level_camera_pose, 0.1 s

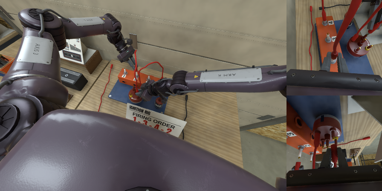R -28 527 306, -60 74 31, -45 0 -89, 16. L -55 505 493, 53 76 -37, -58 1 -81, 16. Base. Camera 1515, 0 88 48, 100 0 0
R493632326440574531455500411016 L486626373553576463442501419016 B500500500

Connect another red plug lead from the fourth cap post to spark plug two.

R493633327440574531455500411000 L486627374553576463442501419000
